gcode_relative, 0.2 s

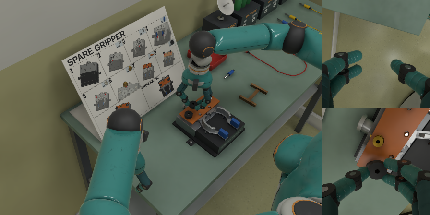R 500 -32 116, 0 0 -100, -84 -54 0, 18, tips 0 -18 145, 12 18 147, -12 16 146. L 420 307 138, 0 0 -100, -98 -22 0, 40, tips 0 29 145, 12 -28 147, -12 -28 146. Base. Camera 79 566 915, 45 -48 -75, -71 -71 3

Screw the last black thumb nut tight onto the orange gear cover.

T1 G91 G1 X0.0 Y-47.9 Z-1.2 A0.3 B-0.3 C4.6 S2.7
T1 M100 (index) 0.0 -1.0 0.0
T1 M100 (middle) 0.0 -1.0 0.0
T2 G91 G1 X0.0 Y0.0 Z0.0 A0.0 B0.0 C0.0 S40.6
